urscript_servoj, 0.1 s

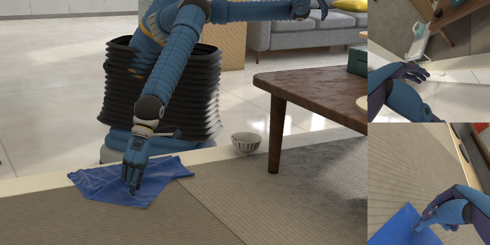R joints -31 129 -59 62 37 22 172, 389 -1181 47, -15 4 -99, 11 -99 -5, 12, tips 17 20 145, 15 59 143, 6 36 80, -9 32 71. L joints 121 22 -58 114 62 -116 76, 703 -28 427, 0 0 -100, -100 0 0, 116, tips 15 27 139, 23 -111 142, 6 -111 142, -10 -112 137. Torso joints 11. Camera 992 -2520 749, -31 90 -32, 94 33 2
servoj([-0.5376, 2.2523, -1.0226, 1.0894, 0.6458, 0.3815, 2.9996]) # right
rq_move(229) # right
set_thumb([0.017, 0.020, 0.145]) # right
set_index([0.015, 0.059, 0.143]) # right
set_middle([0.006, 0.036, 0.080]) # right
set_ring([-0.009, 0.032, 0.071]) # right
servoj([2.1054, 0.3762, -1.0175, 1.9840, 1.0888, -2.0194, 1.3289]) # left
rq_move(0) # left
set_thumb([0.015, 0.027, 0.139]) # left
set_index([0.023, -0.111, 0.142]) # left
set_middle([0.006, -0.111, 0.142]) # left
set_ring([-0.010, -0.112, 0.137]) # left
set_torso([0.011])

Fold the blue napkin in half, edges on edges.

servoj([-0.6989, 2.3133, -1.0820, 1.0533, 0.8568, 0.4744, 3.0080]) # right
rq_move(237) # right
set_thumb([0.015, 0.023, 0.145]) # right
set_middle([0.007, 0.034, 0.081]) # right
set_ring([-0.009, 0.031, 0.071]) # right
servoj([2.1109, 0.3731, -1.0115, 1.9824, 1.0899, -2.0254, 1.3273]) # left
set_torso([0.008])
